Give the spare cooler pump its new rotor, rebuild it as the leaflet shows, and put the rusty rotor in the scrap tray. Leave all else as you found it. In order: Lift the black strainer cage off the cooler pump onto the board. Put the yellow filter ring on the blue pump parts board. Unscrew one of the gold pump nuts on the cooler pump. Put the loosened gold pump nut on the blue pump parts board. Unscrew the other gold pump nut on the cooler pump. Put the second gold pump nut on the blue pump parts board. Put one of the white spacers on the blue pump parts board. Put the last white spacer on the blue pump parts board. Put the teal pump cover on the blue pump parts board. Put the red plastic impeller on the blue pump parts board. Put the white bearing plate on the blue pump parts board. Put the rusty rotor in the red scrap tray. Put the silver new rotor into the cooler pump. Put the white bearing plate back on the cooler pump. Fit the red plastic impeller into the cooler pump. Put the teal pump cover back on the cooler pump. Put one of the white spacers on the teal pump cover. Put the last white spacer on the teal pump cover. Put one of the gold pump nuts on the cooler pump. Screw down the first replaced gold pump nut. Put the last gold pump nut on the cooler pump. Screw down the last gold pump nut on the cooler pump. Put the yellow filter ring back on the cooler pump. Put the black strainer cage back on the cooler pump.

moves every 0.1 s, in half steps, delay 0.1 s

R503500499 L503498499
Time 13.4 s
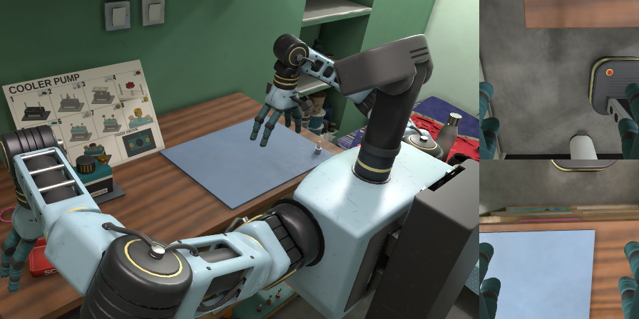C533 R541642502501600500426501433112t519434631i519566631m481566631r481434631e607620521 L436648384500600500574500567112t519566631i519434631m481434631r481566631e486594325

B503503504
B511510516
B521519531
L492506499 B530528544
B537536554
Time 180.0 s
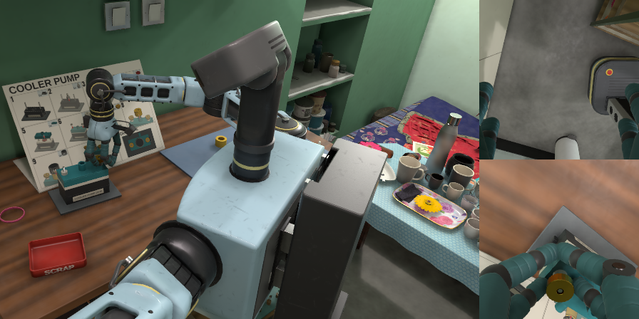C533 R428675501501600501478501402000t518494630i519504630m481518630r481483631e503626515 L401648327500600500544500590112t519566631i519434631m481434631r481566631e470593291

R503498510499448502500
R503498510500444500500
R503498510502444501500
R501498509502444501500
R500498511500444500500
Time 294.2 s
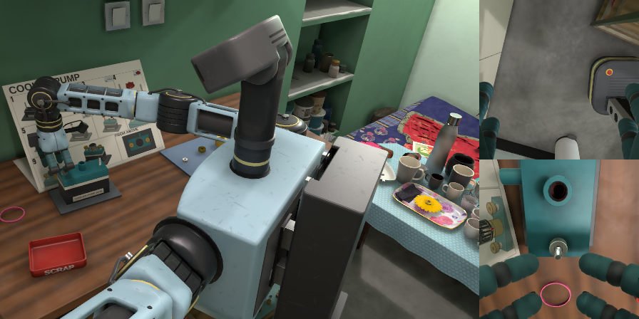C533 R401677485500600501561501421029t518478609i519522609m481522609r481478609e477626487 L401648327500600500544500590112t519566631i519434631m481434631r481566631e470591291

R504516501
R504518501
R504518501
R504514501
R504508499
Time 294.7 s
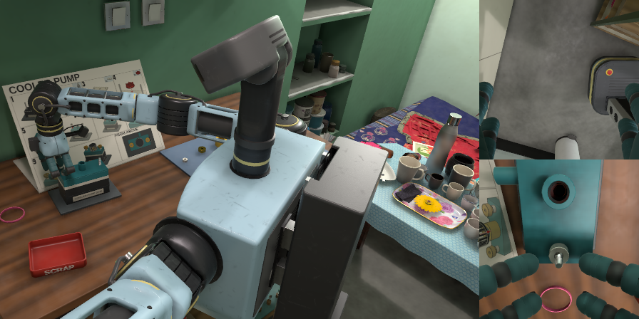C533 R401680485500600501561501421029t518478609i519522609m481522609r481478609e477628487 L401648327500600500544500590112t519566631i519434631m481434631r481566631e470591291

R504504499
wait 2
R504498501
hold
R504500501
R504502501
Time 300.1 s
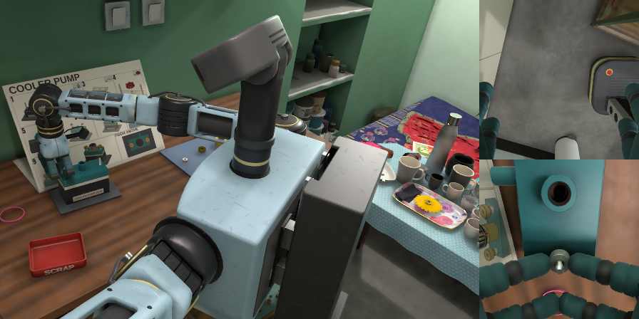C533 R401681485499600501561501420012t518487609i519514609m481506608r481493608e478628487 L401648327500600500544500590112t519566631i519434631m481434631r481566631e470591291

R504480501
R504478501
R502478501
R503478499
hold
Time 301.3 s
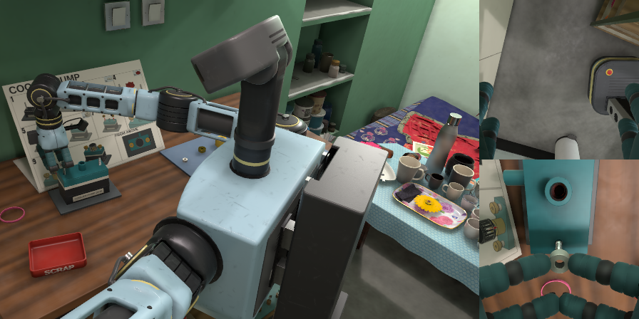C533 R401675485500600501561501420011t518487609i519514609m481506608r481493608e477625487 L401648327500600500544500590112t519566631i519434631m481434631r481566631e470591291

R534468512500498500500
R563478525
R593490537500496500500
R608500542
R616504545499496497500
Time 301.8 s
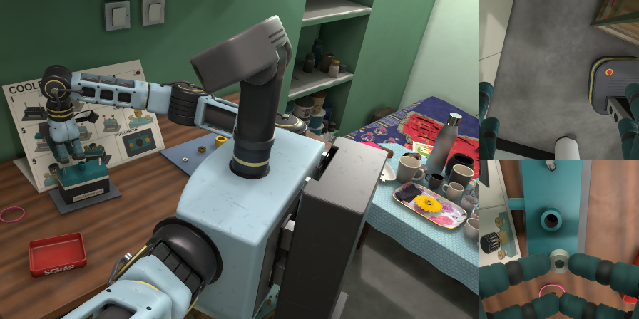C533 R409670488499600501562502421011t518487609i519514609m481506608r481494608e485626499 L401648327500600500544500590112t519566631i519434631m481434631r481566631e470591291

R617506546
R617506546499496497500
R616506545499496497500
R615510547499496497500
R614512551499496497500
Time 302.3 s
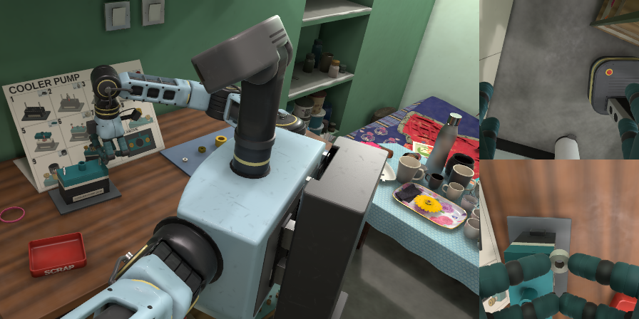C533 R434671498498600502564503423011t518487609i519514609m481506608r481494608e508630517 L401648327500600500544500590112t519566631i519434631m481434631r481566631e470592291

R610518554
R610520556
R606522559
R606522561
R605524563499500497500
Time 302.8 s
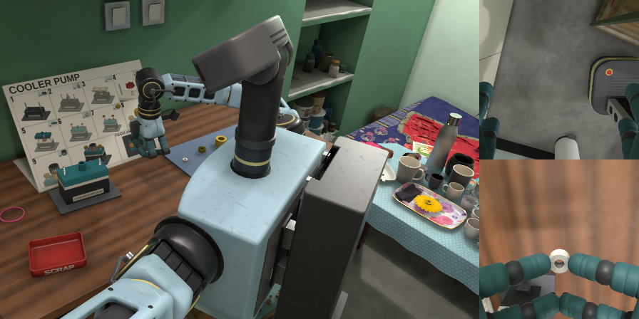C533 R459675510498600501565502424011t518487609i519514609m481506608r481494608e533630525 L401648327500600500544500590112t519566631i519434631m481434631r481566631e469592291

R606524561
R604526560
R602530559
R591548554
R579566547
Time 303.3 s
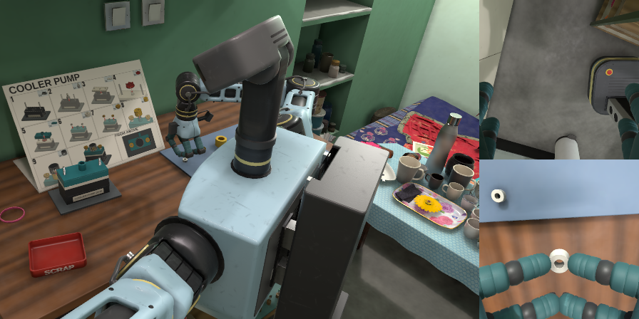C533 R482681523499600501565501424011t518487609i519514609m481506608r481494608e558623523 L401648327500600500544500590112t519566631i519434631m481434631r481566631e469592291

R556580535
R535586521
R518576509
R508558503
R503532499
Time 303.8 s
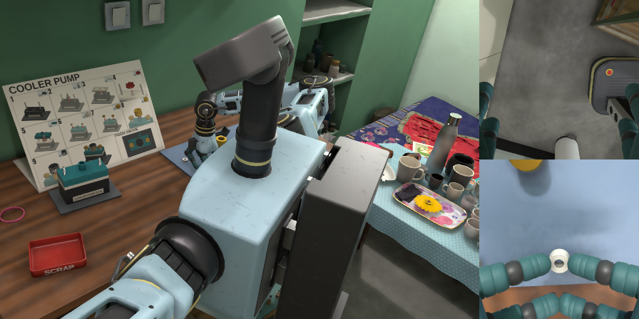C533 R493698530500600500565500424011t518487609i519514609m481506608r481494608e566621520 L401648327500600500544500590112t519566631i519434631m481434631r481566631e469592291

R503514499
hold
hold
hold
Rt500503498i500497499
R501498498
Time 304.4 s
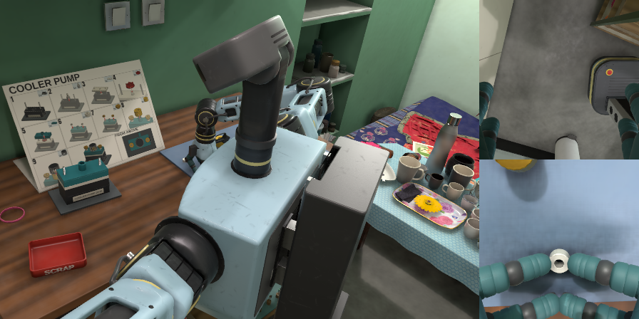C533 R494702530500600501565501424011t518487609i519514609m481506608r481494608e565622520 L401648327500600500544500590112t519566631i519434631m481434631r481566631e469592291

R499498497
hold
hold
hold
hold
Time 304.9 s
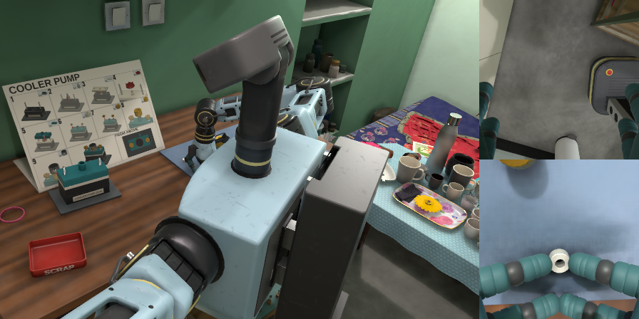C533 R493702530500600501565501424011t518488608i519514609m481506608r481494608e565622520 L401648327500600500544500590112t519566631i519434631m481434631r481566631e469592291

R503502499
hold
R503504499
R500506500
R500506500
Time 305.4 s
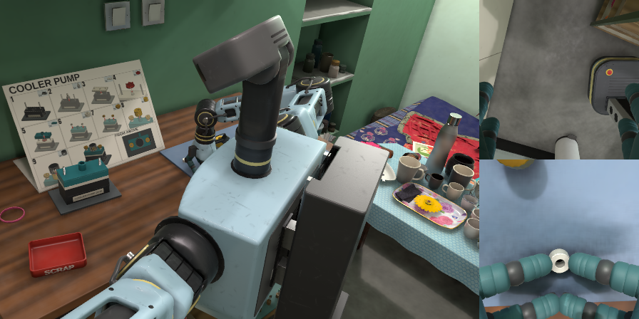C533 R493703530500600501565501424011t518488608i519514610m481506608r481494608e565622520 L401648327500600500544500590112t519566631i519434631m481434631r481566631e469592291

R500506500
R503500499
hold
hold
hold
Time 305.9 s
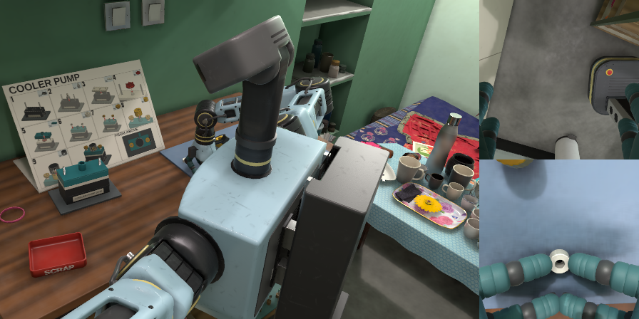C533 R493703530500600501565501424011t518488608i519514609m481506608r481494608e565622521 L401648327500600500544500590112t519566631i519434631m481434631r481566631e469592291

hold
hold
Rt500501499i500496497
Rt500501500i500498499m500499499r500501499
Rt500499500i500501500m500501500r500499500
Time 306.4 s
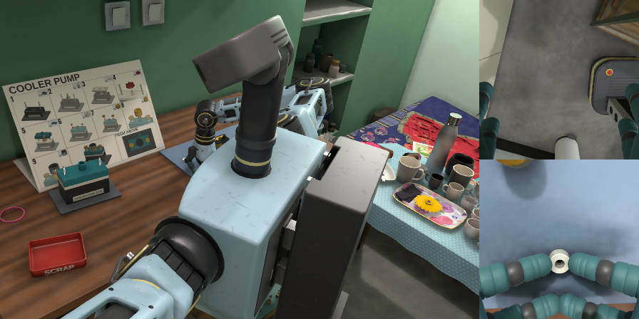C533 R493703530500600501565501424011t518487608i519514609m481506608r481493608e565622520 L401648327500600500544500590112t519566631i519434631m481434631r481566631e469592291

Rt500498500i500503500m500503500r500497500
R500498500t500496500i500505500m500505500r500495500
Rt500490500i500511500m500514500r500486500
Ri500509500
Rt500495500i500503500
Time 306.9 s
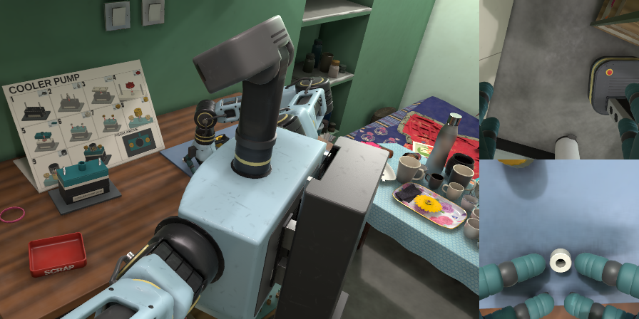C533 R493703530500600501565501424025t518480609i519521609m481515609r481485609e565622521 L401648327500600500544500590112t519566631i519434631m481434631r481566631e469592291

Rm500505500
Rt500501500
hold
R503488499
R503472499
R501446496
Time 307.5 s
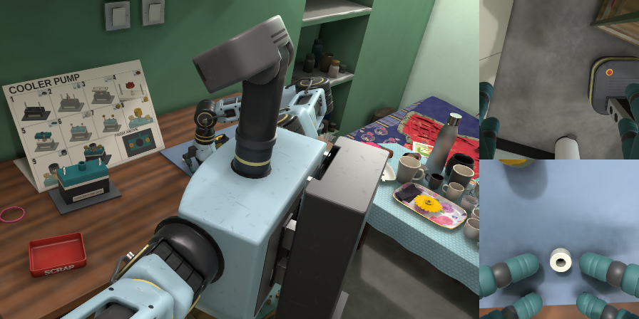C533 R493703530499600501565501424028t518478609i519522609m481522609r481478609e565622520 L401648327500600500544500590112t519566631i519434631m481434631r481566631e469592291

R496426494
R476414489
R452416479
R426428470498502499500
R408442461498504499500
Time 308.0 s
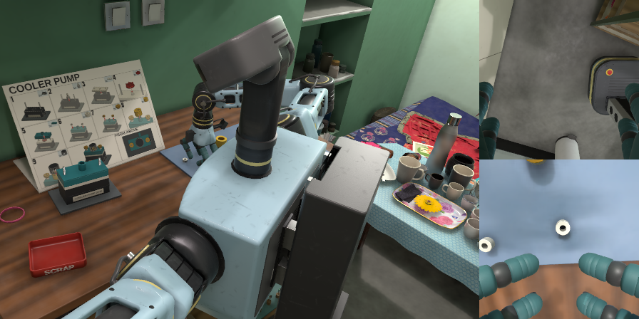C533 R489687528499600501565502424028t518478609i519522609m481522609r481478609e565621520 L401648327500600500544500590112t519566631i519434631m481434631r481566631e469592291

R397454455500504500500
R395460454500504500500
R395462454500504500500
R395462456500504500500
R395462456502504501500e383510490
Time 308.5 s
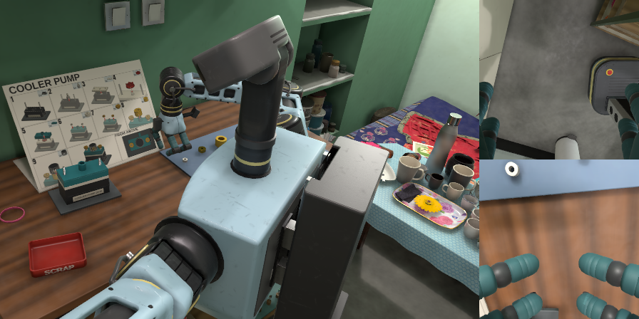C533 R467677520500600500563500422028t518478609i519522609m481522609r481478609e543629525 L401648327500600500544500590112t519566631i519434631m481434631r481566631e469592291

R396462457502504501500
R397462455501504503500
R398466453501504503500
R397472451
R397482449
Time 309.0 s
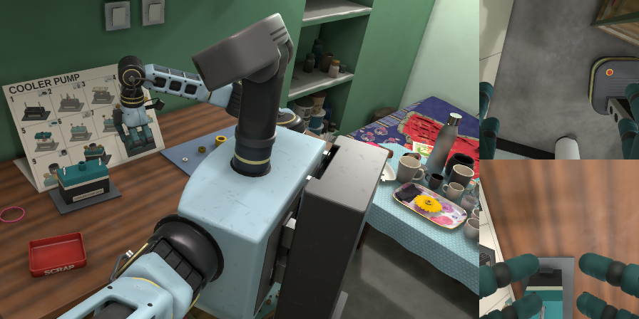C533 R443668510500600501560500420028t518478609i519522609m481522609r481478609e516630521 L401648327500600500544500590112t519566631i519434631m481434631r481566631e469591291

R401494450
R409504451
R425506459
R444508467
R467504480
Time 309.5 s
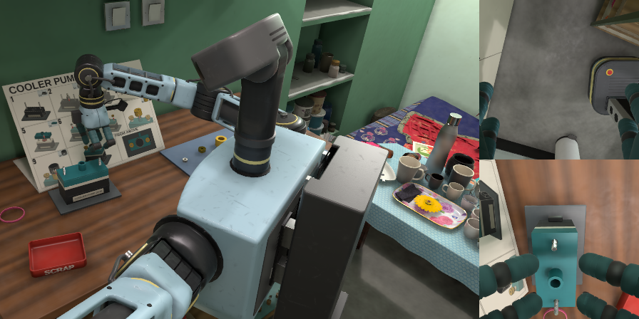C533 R421667499501600501560500420028t518478609i519522609m481522609r481478609e495628509 L401648327500600500544500590112t519566631i519434631m481434631r481566631e470591291

hold
R498502499
hold
hold
hold
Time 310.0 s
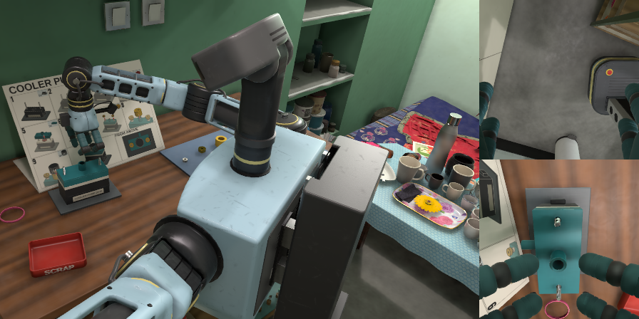C533 R417667497500600501560501420028t518478609i519522609m481522609r481478609e491628506 L401648327500600500544500590112t519566631i519434631m481434631r481566631e470591291

hold
hold
R503500503
hold
hold
R504498501
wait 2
Rt500499501i500501501m500501501r500499501
Rt500493510i500507510m500507510r500492510
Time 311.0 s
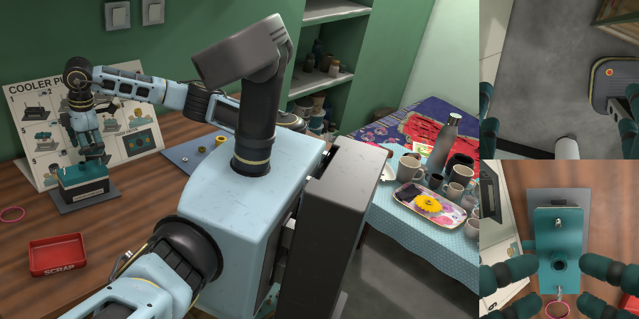C533 R417667497500600501560501420028t518478609i519522609m481522609r481478609e491628506 L401648327500600500544500590112t519566631i519434631m481434631r481566631e470591291

Rt500479519i500522519m500522520r500478520
Rt500466520i500536520m500536521r500464521
Rt500467513i500533514m500533514r500467514
Ri500526505m500526505r500474505
Rt500488500
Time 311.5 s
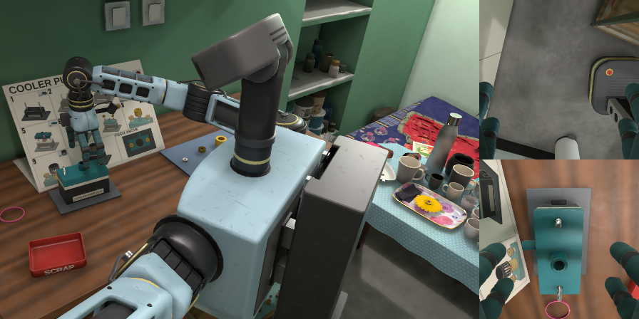C533 R417667497500600501560501420099t519441632i519557631m481556631r481444631e491628506 L401648327500600500544500590112t519566631i519434631m481434631r481566631e470591291

hold
hold
R503508499t500509500i500491500m500492500r500508500
R503520499t500512500i500488500m500488500r500512500
R503534499t500511500i500489500
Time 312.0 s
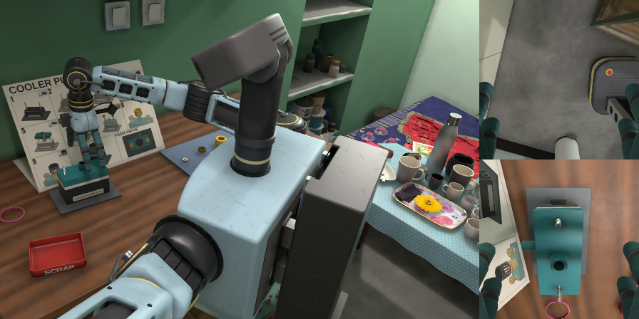C533 R417668497500600501560501420107t518439632i519562632m481562632r481438632e491628506 L401648327500600500544500590112t519566631i519434631m481434631r481566631e470591291

R502544501t500511499i500490499m500490499r500510499
R502550501t500504500i500491500m500491500r500509500
R502550501t500505500i500496500m500496500r500504500
R502542501t500503500i500496500m500496500r500504500
R504532501t500505500i500496500m500496500r500504500
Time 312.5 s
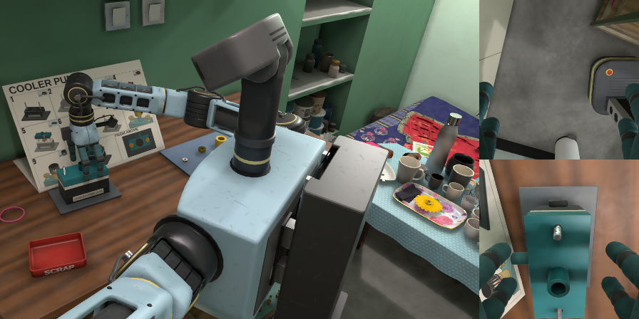C533 R416678497500600501560501420082t519451631i519549631m481549631r481451631e492632506 L401648327500600500544500590112t519566631i519434631m481434631r481566631e470591291

R504518501t500501500i500498500m500498500r500502500
Rt500504500i500495500m500495500r500505500
Rt500499500i500501500m500500499r500500499
Ri500501500m500501500
Rm500502500r500498500
Rt500505500i500496500m500495500r500506500
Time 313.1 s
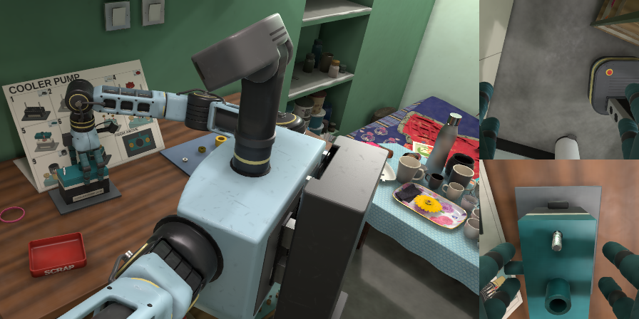C533 R417682497500600501560501420077t519453631i519547631m481546631r481454631e492634506 L401648327500600500544500590112t519566631i519434631m481434631r481566631e470591291

Rt500505500m500495500r500506500
Rt500505500
Rt500505500i500496500m500495500r500505500
Rt500505500i500495500m500495500r500505500
Rt500505500m500495500r500506500
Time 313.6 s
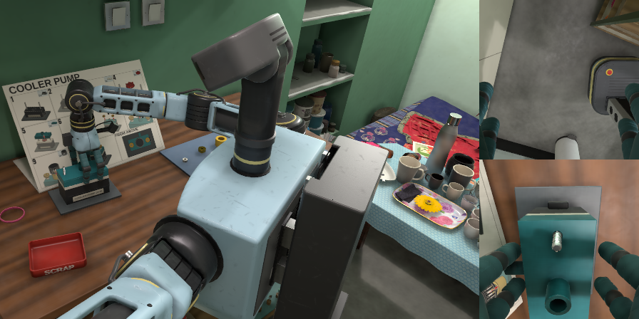C533 R417682497500600501560501420068t519459631i519543631m481542631r481459631e492634506 L401648327500600500544500590112t519566631i519434631m481434631r481566631e470591291

Rt500505500i500495500m500495500r500505500
Rt500505500i500495500m500495500r500505500
Rt500505500i500495500m500495500r500505500
Rt500499500i500495500m500500499r500500501
Rt500503500m500496500r500504500
Rt500508498i500488498m500487498r500512498
Rt500514497i500481496m500480496r500521495
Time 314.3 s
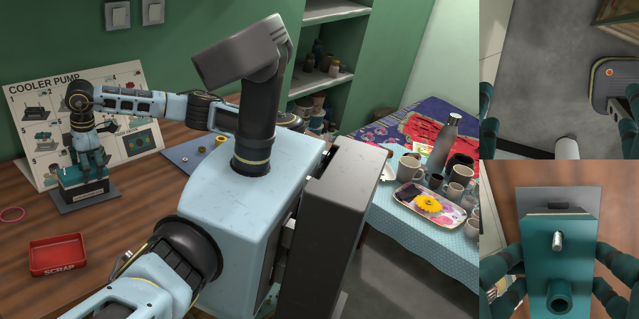C533 R417682497500600501560501420055t519465631i519536631m481536631r481465631e492634506 L401648327500600500544500590112t519566631i519434631m481434631r481566631e470591291

Rt500515497i500480496m500479496r500522495
Ri500480496
R503496499t500513498
R503492499
R503490499
R504488501
R504488501
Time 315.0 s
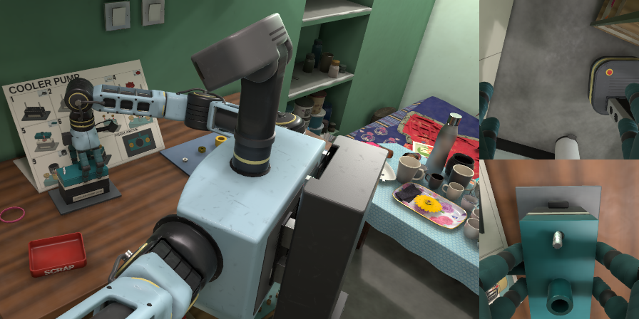C533 R416681497500600501560501420053t519466631i519535631m481535631r481466631e492633506 L401648327500600500544500590112t519566631i519434631m481434631r481566631e470591291

R504486501
R504486499
R503488499
R503492499
hold
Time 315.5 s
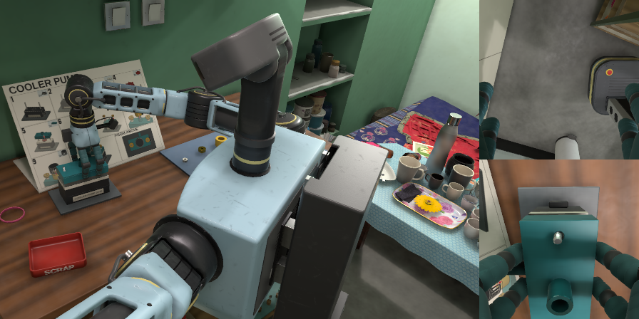C533 R417679497500600501560501420053t519466631i519535631m481535631r481466631e492632506 L401648327500600500544500590112t519566631i519434631m481434631r481566631e470591291

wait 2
R504496501
R502492501
R502488501
R502486501
R504486501
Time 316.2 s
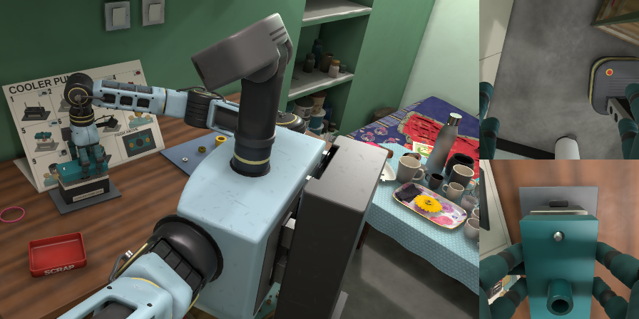C533 R416678497500600501560501420053t519466631i519535631m481535631r481466631e492632506 L401648327500600500544500590112t519566631i519434631m481434631r481566631e470591291

R502486501
R502486501
R502484501
R502484501
R504484501
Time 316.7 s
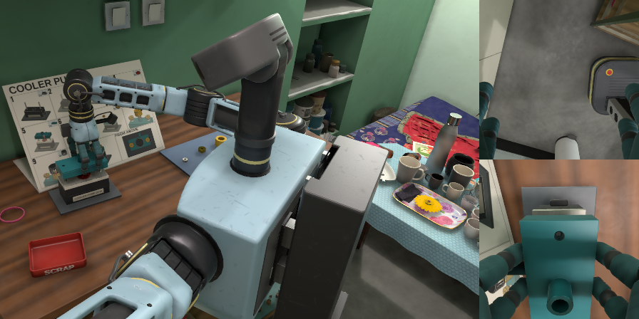C533 R416675497500600501560501420053t519466631i519535631m481535631r481466631e492631506 L401648327500600500544500590112t519566631i519434631m481434631r481566631e470591291

R504484501
R504484501
R504486501
R504486501
R502484501
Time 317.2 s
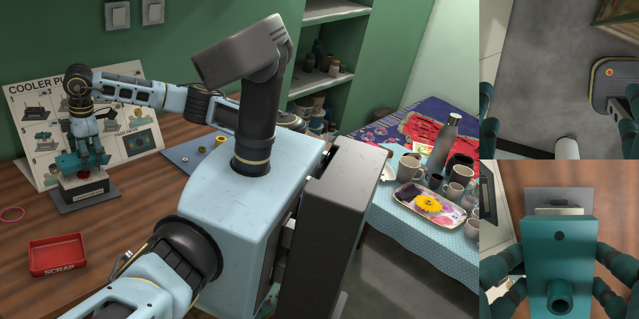C533 R416671497500600501560501420053t519466631i519535631m481535631r481466631e492629506 L401648327500600500544500590112t519566631i519434631m481434631r481566631e470591291

R502484501
R503486499
hold
hold
hold
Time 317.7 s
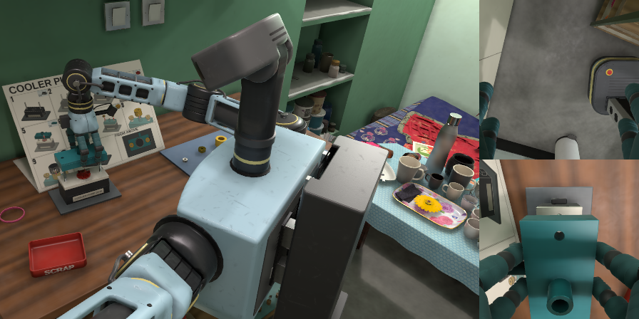C533 R416669497499600501560501420053t519466631i519535631m481535631r481466631e491628506 L401648327500600500544500590112t519566631i519434631m481434631r481566631e470591291

R506482502
R511468504
R535468515
R564480529e552496546
R592492541e580498562
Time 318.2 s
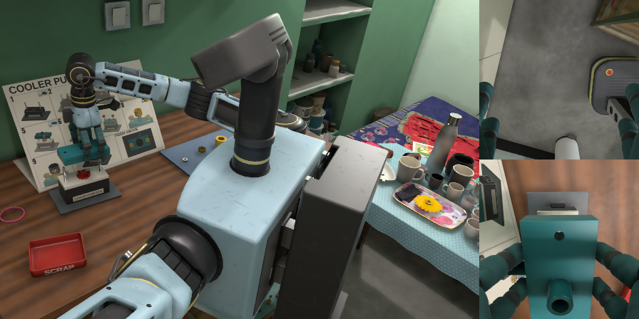C533 R420664498499600501560502420053t519466631i519535631m481535631r481466631e493627507 L401648327500600500544500590112t519566631i519434631m481434631r481566631e470591291

R608502549e596500566
R615506551
R617508552
R617506552
R617508552
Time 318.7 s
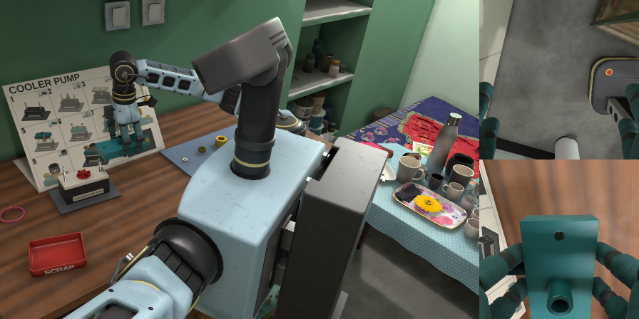C533 R443665509498600502560502420053t519466631i519535631m481535631r481466631e514627521 L401648327500600500544500590112t519566631i519434631m481434631r481566631e470592291

R617508552
R615508551
R616508550
R616508550
R616508550
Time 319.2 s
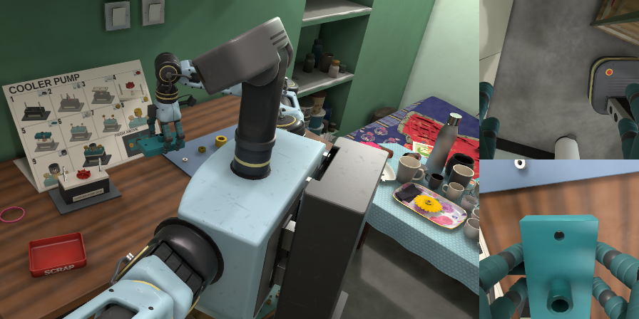C533 R469667520499600501560502420052t519466631i519535631m481535631r481466631e541626525 L401648327500600500544500590112t519566631i519434631m481434631r481566631e469592291

R616506550
R616508550
R616508550
R614508551
R614506551
